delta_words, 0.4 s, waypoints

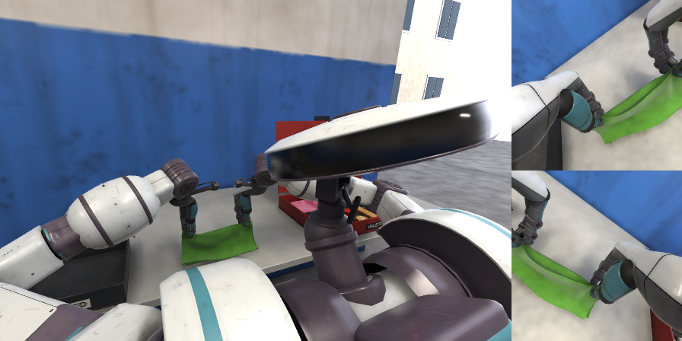R -37 436 829, -1 100 -5, -47 4 88, 3, tips 21 42 154, 29 65 155, 5 65 154. L -216 436 748, 5 100 -3, 35 -4 -94, 0, tips 21 -43 154, 31 -63 155, 6 -63 154. Base. Camera 1361, 1 28 96, 100 -2 0

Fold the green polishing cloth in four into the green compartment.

R left 14 down 22 away 31 tipnear 2 tipright 1 close 3t502518494i500490496m500496498 L left 14 down 22 away 31 tipnear 3 tipright 1t501479493i499512495m500504498
